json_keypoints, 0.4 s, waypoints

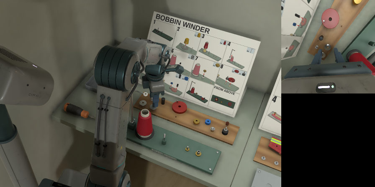R 480 -17 62, 0 0 -100, -88 -48 0, 40. Base. Camera -419 -249 1046, 66 21 -72, 31 -95 1
{"arm": {"points": [480.0, -16.6, 182.3, 506.6, -2.6, 62.3, 453.6, -31.2, 62.3]}, "base": [0.0, 0.0, 0.000]}

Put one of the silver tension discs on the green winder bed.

{"arm": {"points": [481.9, -15.9, 145.2, 508.4, -1.9, 25.2, 455.5, -30.5, 25.2]}, "base": [-0.2, 0.0, 0.000]}
